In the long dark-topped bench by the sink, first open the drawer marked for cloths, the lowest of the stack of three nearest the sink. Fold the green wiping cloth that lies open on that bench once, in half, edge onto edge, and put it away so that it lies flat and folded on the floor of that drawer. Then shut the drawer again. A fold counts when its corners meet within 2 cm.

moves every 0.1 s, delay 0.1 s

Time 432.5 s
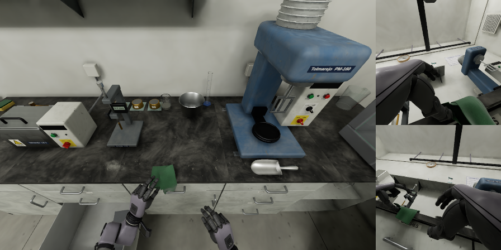C545 R518676290444522580500404526055t515512624i524581625m505582625r489540566l473538559e561656176 L465663317552502586500600498083t515502624i525404626m505404625r489460566l473462559e427658204 E500546

hold
hold
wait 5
L500504492t500502501i500499500m500499500
L500508485499500500500t500505501i500496500m500495500
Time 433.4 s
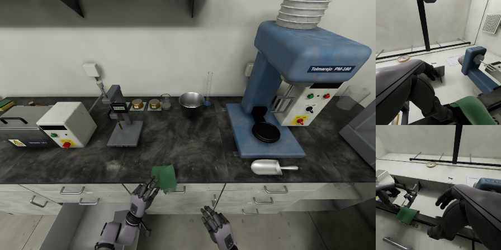C545 R518676290444522580500404526055t515512624i524581625m505582625r489540566l473538559e561656176 L465663317552501586500600498083t515502624i525404626m505404625r489460566l473462559e427658204 E500546

L501509484496500500500t500508499i501493499m500492500
L501507488493500500500t500507498i501493498m500491499
L501506494491500500500m500494500
L501505497490500500500
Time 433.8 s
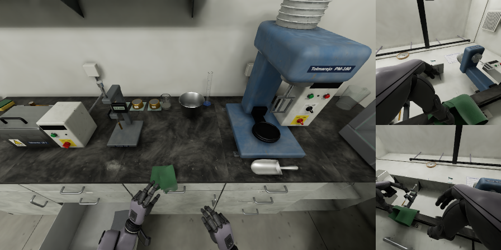C545 R518676290444522580500404526055t515512624i524581625m505582625r489540566l473538559e561656176 L466666311552508585500600491096t515511623i526396624m505395625r489460566l473462559e426658198 E500546

L502505498490500500500i500499500
L502505498490500500500
L502505498490500500500
L501505498491500500500
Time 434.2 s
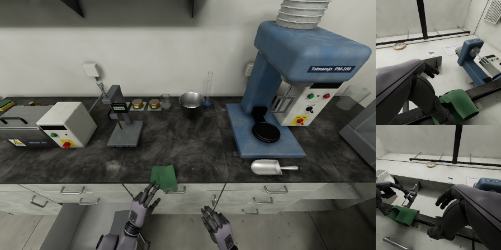C545 R518676290444522580500404526055t515512624i524581625m505582625r489540566l473538559e561656176 L466669310552520583500597477096t515512623i526394624m505393626r489460566l473462559e426657192 E500546

L501505497490500500500
L502505498490501500500
L502505498490501500500
L502505498490500500500
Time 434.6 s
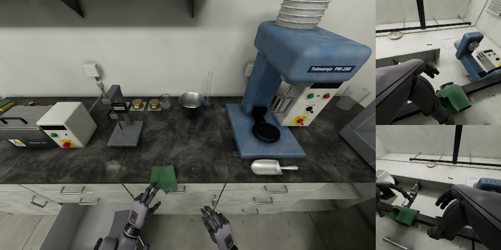C545 R518676290444522580500404526055t515512624i524581625m505582625r489540566l473538559e561656176 L467672309553532579500593463096t515512623i526394624m505393626r489460566l473462559e426656188 E500546

L502505498490500500500
L502506498491500500500
L504506503491500500500
L505505509492499500500
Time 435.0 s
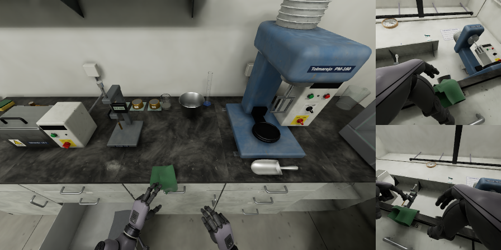C545 R518676290444522580500404526055t515512624i524581625m505582625r489540566l473538559e561656176 L468674308553542574500587451096t515512623i526394624m505393626r489460566l473462559e428656185 E500546

L506504516
L507504520
L507504521
L507504520
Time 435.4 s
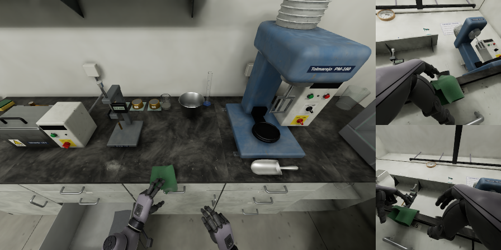C545 R518676290444522580500404526055t515512624i524581625m505582625r489540566l473538559e561656176 L471676315552546572500584446096t515512623i526394624m505393626r489460566l473462559e436658188 E500546

L505502512
L502501504
hold
hold
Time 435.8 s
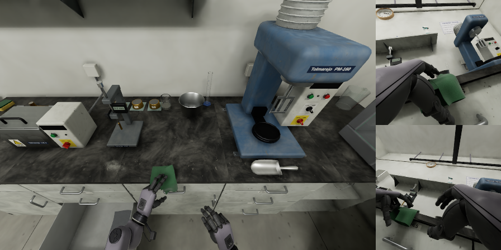C545 R518676290444522580500404526055t515512624i524581625m505582625r489540566l473538559e561656176 L472677319552546572500584446096t515512623i526394624m505393626r489460566l473462559e439659194 E500546

hold
hold
hold
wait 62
L501490495496502499500t500492502i499507502m500503500
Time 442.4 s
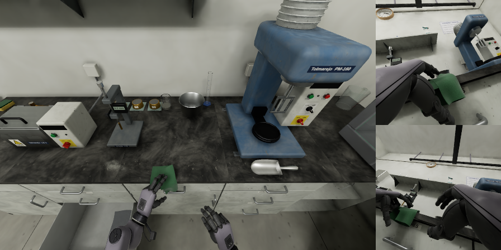C545 R518676290444522580500404526055t515512624i524581625m505582625r489540566l473538559e561656176 L472677319552546572500584446096t515512623i526394624m505393626r489460566l473462559e439659194 E500546

L500479491492503498500t500488502i499511502m500507500
L500474489490502498500t500486501i499512501m500510500
L499475492489502498500t500488500i499510500m500510500
L498478500487502498500t500490500i499509500m500510500
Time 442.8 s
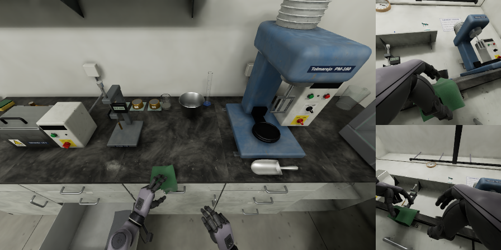C545 R518676290444522580500404526055t515512624i524581625m505582625r489540566l473538559e561656176 L473670316555551566500579439082t515500625i525406626m505400626r489460566l473462559e446659190 E500546

L497480508486501498500t500491500i499509500m500510500
L498482514485501498500i499509500m500511500
L498484515485501498500t500496500i499508500m500511500
L498484515485501499500t500497500i500503500m500505500
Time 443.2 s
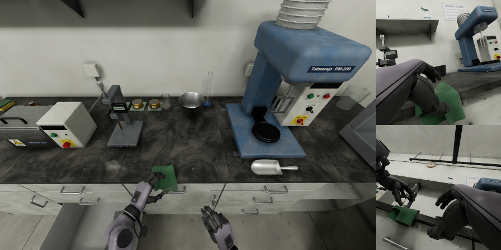C545 R518676290444522580500404526055t515512624i524581625m505582625r489540566l473538559e561656176 L472662317559561553500565424058t515489625i524418626m505414626r489460566l473462559e453659194 E500546

L498485515485501499500t500497500i500502500m500505500
L498488516485500499500t500502500m500501500
L499493517485500500500t500495499i500504499m500504499r500500499
L501500519485500501500t500499500i500501500m500501500r500501500
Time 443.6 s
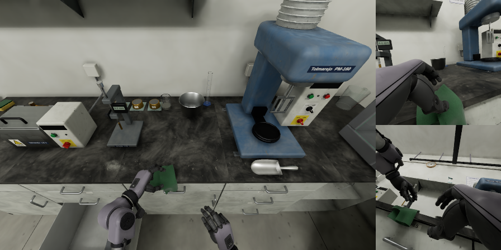C545 R518676290444522580500404526055t515512624i524581625m505582625r489540566l473538559e561656176 L471657323561570538500547412050t515486625i523422626m505421626r489460566l473462559e454659208 E500546

L503507520486500502500t500497500i500501500m500502500
L503510521486499502500t499500500i500499500m500499500
L503511520486499503500
L503510518487499503500r500499500
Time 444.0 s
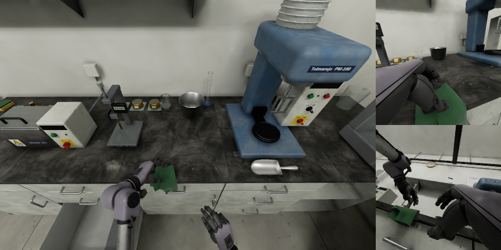C545 R518676290444522580500404526055t515512624i524581625m505582625r489540566l473538559e561656176 L472659331559578522500528404046t515484624i523423626m505423625r489461566l473462559e456657222 E500546

L502508515489499502500i500499500
L501504508
L500501502498500501500t501500500
hold
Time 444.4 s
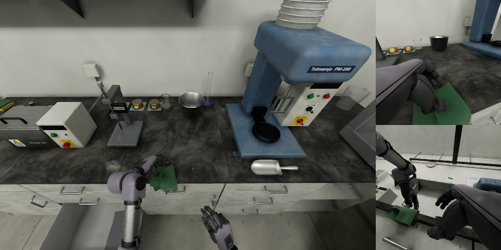C545 R518676290444522580500404526055t515512624i524581625m505582625r489540566l473538559e561656176 L473662337557581511500513401047t514484624i523422626m505422625r489460566l473462559e457653231 E500546

hold
L501506496502500500500t500498500i500502500m500502500
L501512491t500499500i500501500m500501500
L501510491501500500500t500491499i500505499m500504499r500500499l500500499
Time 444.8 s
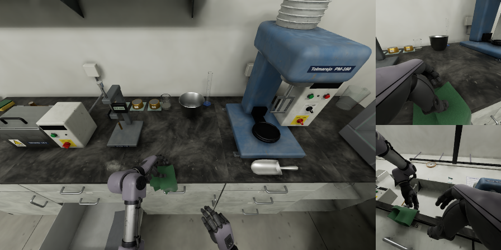C545 R518676291444522580500404526055t515512624i524581625m505582625r489540566l473538559e561656176 L473663336556582511500513401046t515484624i523423626m505422625r489460566l473462559e457654231 E500546

L501503497501500500500t500499500i500502500m500501500r500501500l500500501
Lt500497500i500502500m500502500
L500500501t500491498i500506499m500505499r500500498l500500499
Lt501486498i499508499m500507499r500500497l500500497
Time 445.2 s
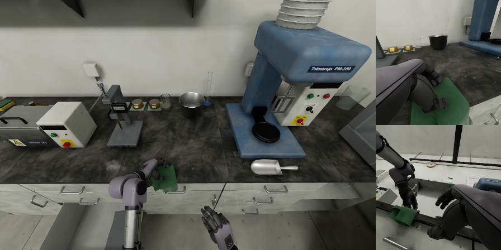C545 R518676290444522580500404526055t515512624i524581625m505582625r489540566l473538559e561656176 L473666334556582512500515401040t515480624i523426625m505425625r489460566l473462560e458655228 E500546

Lt500493499i500504499m500504499r500500497
L500501500t500499500i500502500m500502500r500500497l500500498
L500502500t499503501m500501501r500500497l500500498
Lt500503501i500500501m500500501l500500498
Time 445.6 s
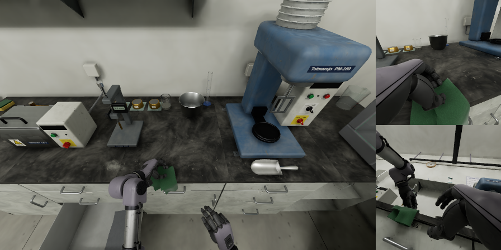C545 R518676290444522580500404526055t515512624i524581625m505582625r489540566l473538559e561656176 L473666334556582512500515401023t516469623i522432624m505431624r489460562l473462557e458655228 E500546

L500502500t500503501r500499499l500499498
Lm500501500r500499500l500499500
L500501500t499506501i500497500m500499500r500500506l500500505
Lt499510501i501494500m500495500
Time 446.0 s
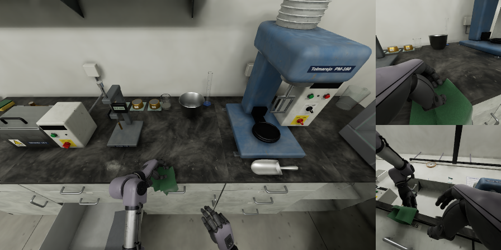C545 R518676290444522580500404526055t515512624i524581625m505582625r489540566l473538559e561656176 L473666334556582512500515401025t516472623i522432625m505431625r489459560l473462555e458655228 E500546

L500500500t499512501i501494500
Lt498512500
Lt498509500
hold
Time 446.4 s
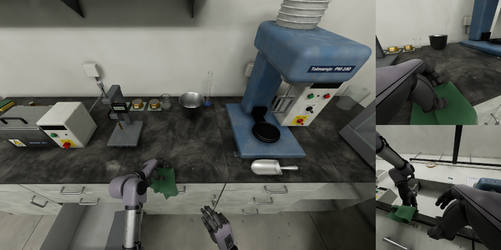C545 R518676290444522580500404526055t515512624i524581625m505582625r489540566l473538559e561656176 L473666334557582512500515401040t516481624i523426625m505426625r489460566l473462560e458655228 E500546

hold
hold
Lt498502501
Lt498501501
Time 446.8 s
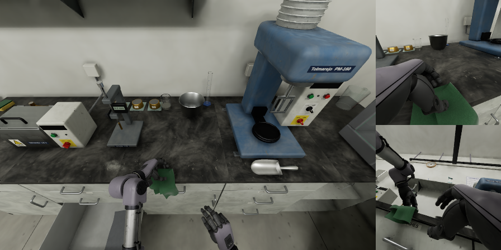C545 R518676290444522580500404526055t515512624i524581625m505582625r489540566l473538559e561656176 L473666334557582512500514401043t516484624i523426625m505426625r489460566l473462560e458655228 E500546

hold
Lt497500500
Lt497500500
Lt497499500
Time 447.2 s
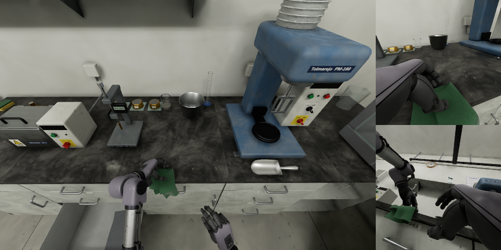C545 R518676290444522580500404526055t515512624i524581625m505582625r489540566l473538559e561656176 L473666334557582512500514401043t516484625i523426625m505426625r489460566l473462560e458655228 E500546

hold
Lt497499500
Lt497498499
hold
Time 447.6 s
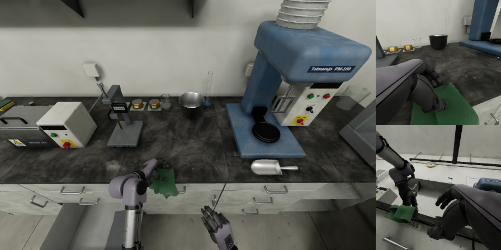C545 R518676290444522580500404526055t515512624i524581625m505582625r489540566l473538559e561656176 L473666334557582512500514401042t515483625i523426625m505426625r489460566l473462560e458655228 E500546

hold
Lt498499500
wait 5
Lt498502500i500498500m500498500
hold
L500502501t498502500
L500502505500499500500t498502500
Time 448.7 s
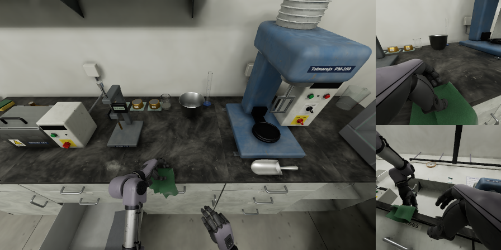C545 R518676290444522580500404526055t515512624i524581625m505582625r489540566l473538559e561656176 L473666334557582512500514401042t515481624i523424625m505424625r489460566l473462560e458655228 E500546

L500502510500498500500t498502500
L501501513500497500500
L501501514501497500500
L501502514501497500500
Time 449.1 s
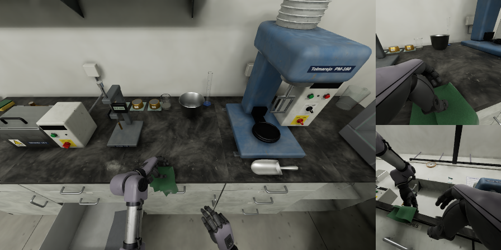C545 R518676290444522580500404526055t515512624i524581625m505582625r489540566l473538559e561656176 L473666338556582513502514401044t515483624i523424625m505424625r489460566l473462560e458654231 E500546

L500502514500497500500t499500500
L500501513500497501500
L501501512501497501500t499499500
L501501507501498500500
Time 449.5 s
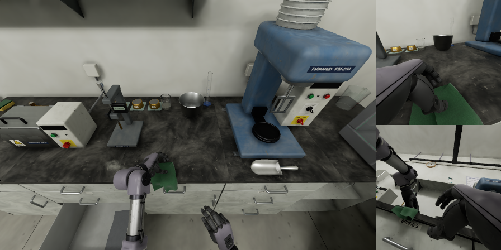C545 R518676290444522580500404526055t515512624i524581625m505582625r489540566l473538559e561656176 L473666343556582515506514401045t515484624i523424625m505424625r489460566l473462560e459652235 E500546

hold
Lt499498500
hold
hold
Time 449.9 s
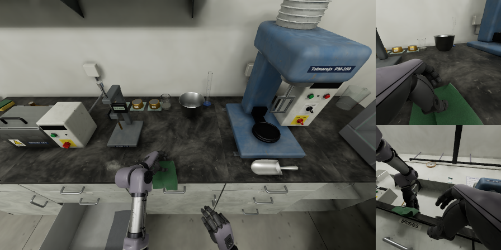C545 R518676290444522580500404526055t515512624i524581625m505582625r489540566l473538559e561656176 L473666345555582516508514401045t515484624i523424625m505424625r489460566l473462560e459651236 E500546

hold
hold
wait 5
L500501501t500499500
L500501502
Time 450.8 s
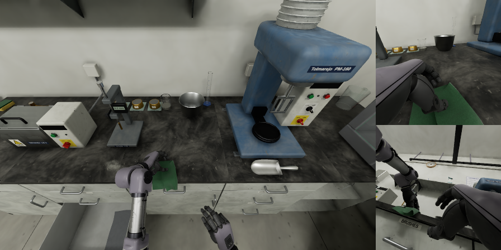C545 R518676290444522580500404526055t515512624i524581625m505582625r489540566l473538559e561656176 L473666345555582517508515401043t515482624i523424625m505424625r489460566l473462560e459651236 E500546

L500502503
L500501503
L500501502
Lt498500500
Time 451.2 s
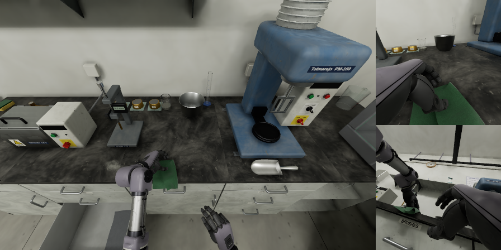C545 R518676290444522580500404526055t515512624i524581625m505582625r489540566l473538559e561656176 L473666346555582516508514401043t516482624i523424625m505424625r489460566l473462560e459651237 E500546

hold
hold
L500492500t498502500i500499500m500499500
L500483499501501500500
L499478493505502499500
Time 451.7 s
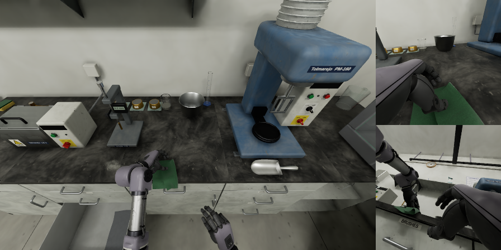C545 R518676290444522580500404526055t515512624i524581625m505582625r489540566l473538559e561656176 L473664346555582516508514401044t514483624i523423625m505424625r489460566l473462560e459651237 E500546

L497480485510504498500t500501500
L495484478513506497500t501500500
L494486475514506497500
L494491473515505497500
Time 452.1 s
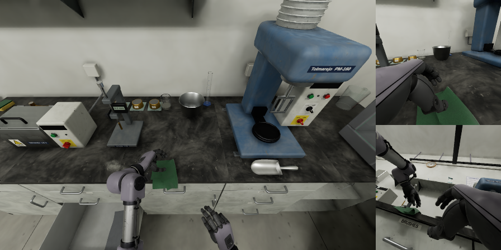C545 R518676290443522580500404526055t515512624i524581625m505582625r489540566l473538559e561656176 L472656340559577524502529404046t515484624i523423625m505423625r489460566l473462560e456654232 E500546

L495498472517504497500
L496504471517503497500
L496506470518503496500
L496507470518502496500
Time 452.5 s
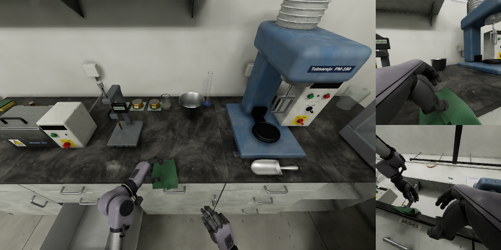C545 R518676290443522579500404526055t515512624i524581625m505582625r489540566l473538559e561656176 L470655329563567539499551414046t515484624i523423625m505423625r489460566l473462560e450659215 E500546

L495508470519502497500
L495509472518502497500
L495509475518502497500
L495510483517501498500
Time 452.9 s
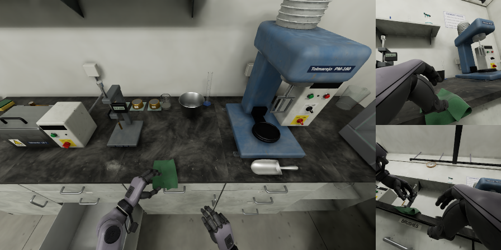C545 R518676290443522579500404526055t515512624i524581625m505582625r489540566l473538559e561656176 L468657317567552553499572431046t515484624i523423625m505423625r489460566l473462560e439659197 E500546

L496511489516500499500
L497512493515500500500
L497512495515500500500
L495511496516500500500
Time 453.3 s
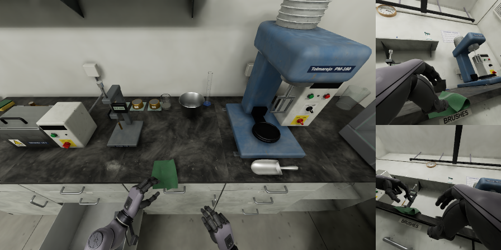C545 R518676290444522580500404526055t515512624i524581625m505582625r489540566l473538559e561656176 L467662313567538564500586448046t515484624i523423625m505423625r489460566l473462560e424657191 E500546

L494510496517500500500
L495511495518500500500
L495513495519499500500
L495514495519499500500
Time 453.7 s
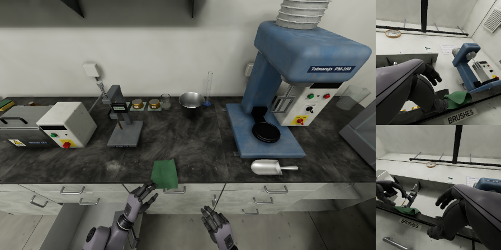C545 R518676290444522580500404526055t515512624i524581625m505582625r489540566l473538559e561656176 L464666311566522572500596471046t515484624i523423625m505423625r489460566l473462560e418655195 E500546

L495513496519499500500
L495513496518499500500
L496511497515499500500
L498508497511500501500
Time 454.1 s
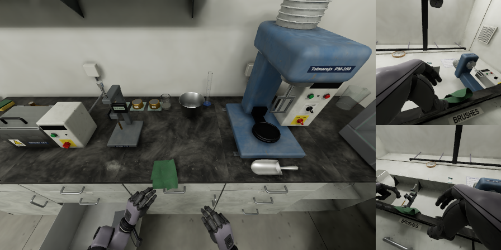C545 R518676290444522580500404526055t515512624i524581625m505582625r489540566l473538559e561656176 L462671309564502577500600497046t515484624i523423625m505423625r489460566l473462560e421657203 E500546

L499504498506500501500
hold
hold
L501500502
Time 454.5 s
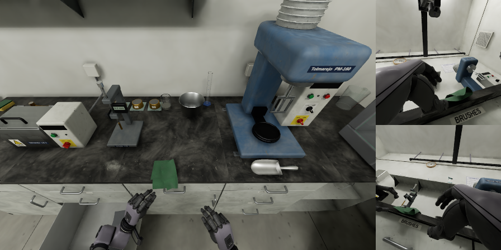C545 R518676290444522580500404526055t515512624i524581625m505582625r489540566l473538559e561656176 L461672309564496577500600505046t515484624i523423625m505423625r489460566l473462560e423657208 E500546

L502500510500501500500
L503499518
L503498520
L503498518
